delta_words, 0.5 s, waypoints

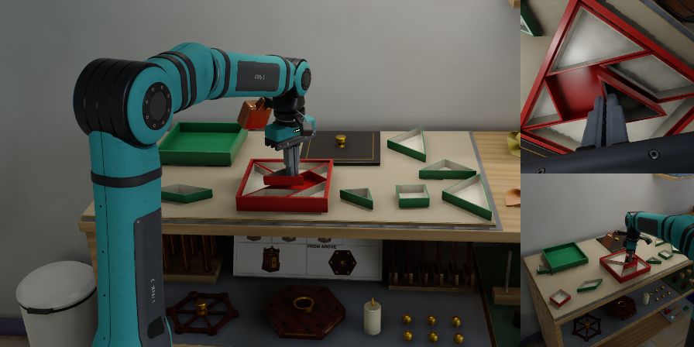R 30 683 1420, 0 100 0, -81 0 -59, 2. Camera 1556, -3 43 90, 100 6 0

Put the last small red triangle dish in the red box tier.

R right 4 down 24 close 2
